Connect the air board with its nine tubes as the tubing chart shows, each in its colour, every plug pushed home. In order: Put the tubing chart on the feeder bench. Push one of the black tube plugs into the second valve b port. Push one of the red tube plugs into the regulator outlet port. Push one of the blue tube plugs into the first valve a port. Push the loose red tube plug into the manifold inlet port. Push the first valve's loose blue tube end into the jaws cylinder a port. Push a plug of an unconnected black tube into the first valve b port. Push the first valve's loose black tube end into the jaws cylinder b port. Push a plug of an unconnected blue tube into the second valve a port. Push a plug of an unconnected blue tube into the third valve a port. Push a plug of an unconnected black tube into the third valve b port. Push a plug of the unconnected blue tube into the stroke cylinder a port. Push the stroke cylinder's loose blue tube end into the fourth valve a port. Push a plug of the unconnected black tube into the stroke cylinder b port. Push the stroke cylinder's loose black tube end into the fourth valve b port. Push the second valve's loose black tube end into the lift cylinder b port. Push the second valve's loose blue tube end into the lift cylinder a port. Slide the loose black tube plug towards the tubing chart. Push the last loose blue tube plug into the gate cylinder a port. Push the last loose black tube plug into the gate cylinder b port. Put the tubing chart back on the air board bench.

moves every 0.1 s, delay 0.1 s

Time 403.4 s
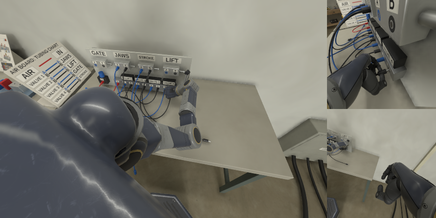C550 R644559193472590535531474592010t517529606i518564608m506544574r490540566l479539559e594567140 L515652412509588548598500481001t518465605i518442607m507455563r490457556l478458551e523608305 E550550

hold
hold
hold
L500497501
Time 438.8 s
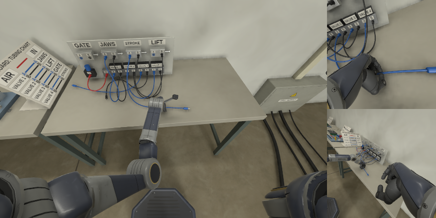C553 R620558315455590501450474583010t517529606i518564608m506544574r490540566l479539559e628566242 L504664378529595509529500404000t517465605i519442607m506456571r490459561l479461556e485615270 E500552

Lt500505501i499495501m500500502l500500502
Lt500502500
Li500502500l500500501
Lt500500499
L499497498t500499500
L497488497
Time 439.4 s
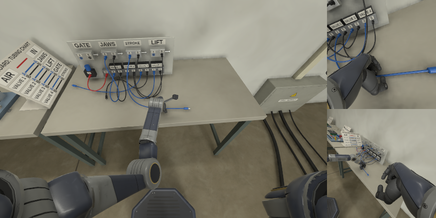C553 R620558314455590501450474582010t517529606i518564608m506544574r490540566l479539559e628566242 L504664378529595509529500404011t518472606i517435608m506456574r490460566l479461559e485615270 E500552

L495478495
L493474494
L493475494
L496484496
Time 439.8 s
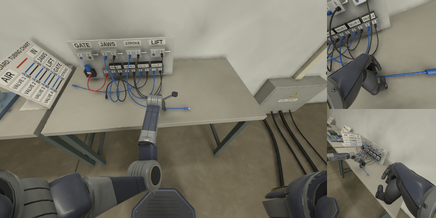C553 R620558314455590501450474582010t517529606i518564608m506544574r490540566l479539559e628566242 L502656376529595509529500404010t518471606i518436608m506456574r490460566l479461559e486615268 E500552

hold
hold
hold
hold
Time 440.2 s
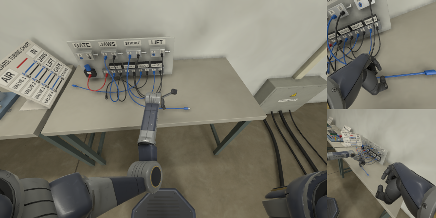C553 R620558315455590501450474582010t517529606i518564608m506544574r490540566l479539559e628566242 L501652375529595509529500404010t518471606i518436608m506456574r490460566l479461559e486615268 E500552

B506498495
B517495486
R500500501 B529492476
B538490468
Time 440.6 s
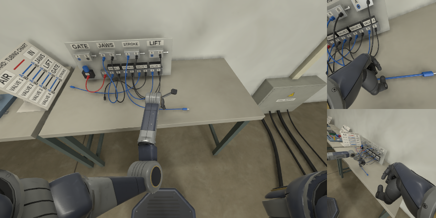C552 R620557315456590501450474582010t517529606i518564608m506544574r490540566l479539559e629567244 L501652376529595509529500404010t518471606i518436608m506456574r490460566l479461559e488615271 E500552

B544488463
B547486460
B548486459
B546487461
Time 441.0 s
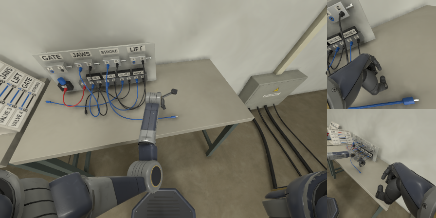C553 R620558315455590501450474583010t517529606i518564608m506544574r490540566l479539559e628566242 L501653375529595509529500404010t518471606i518436608m506456574r490460566l479461559e487615267 E500552

B540488466
B532490472
B522494481
B511497491
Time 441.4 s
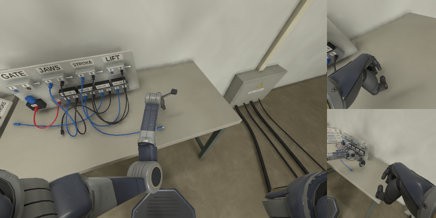C553 R620558314455590501450474583010t517529606i518564608m506544574r490540566l479539559e628566241 L501653375529595509529500404010t518471606i518436608m506456574r490460566l479461559e486615266 E500552

hold
L497498497
hold
hold
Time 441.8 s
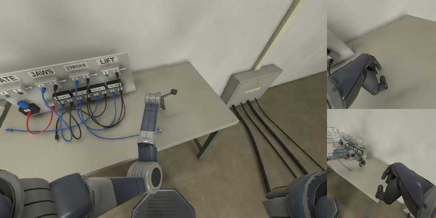C553 R620557314456590501450474582010t517529606i518564608m506544574r490540566l479539559e628567242 L501652375529595509529500404010t518471606i518436608m506456574r490460566l479461559e486615267 E500552

hold
hold
hold
hold
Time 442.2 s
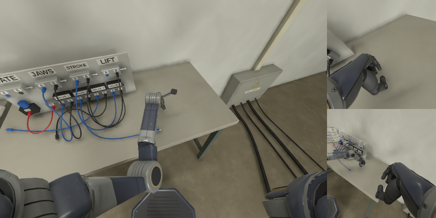C553 R620558315455589501450474583010t517529606i518564608m506544574r490540566l479539559e628566242 L501652375529595509529500404010t518471606i518436608m506456574r490460566l479461559e486615268 E500552

hold
L495499487
L491499475500500499500
L487499464501500498500
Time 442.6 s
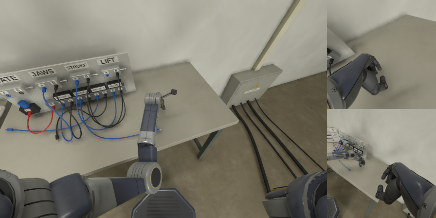C553 R620558314456590501450474582010t517529606i518564608m506544574r490540566l479539559e628566242 L500652373529595509529500404010t518471606i518436608m506456574r490460566l479461559e485616266 E500552

L485498456501500497500
L484498453500501497500
L484499453500501498500
L484499454500500498500
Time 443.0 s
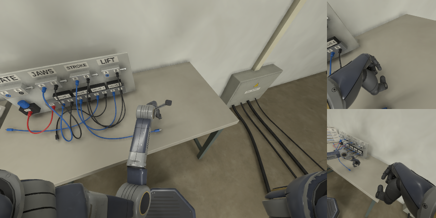C553 R620558314455589501450474582010t517529606i518564608m506544574r490540566l479539559e628566242 L494651356532594510528501404010t518471606i518436608m506456574r490460566l479461559e475626250 E500552

L485499456500500497500
L488499463
L491499473499501498500
L495500485
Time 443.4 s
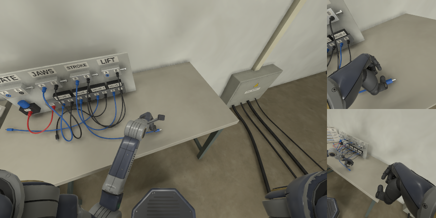C552 R620558315455590501450474582010t517529606i518564608m506544574r490540566l479539559e628566243 L489651337535593511528501404010t518471606i518436608m506456574r490460566l479461559e451631237 E500552

hold
hold
L499500499500500500500
hold
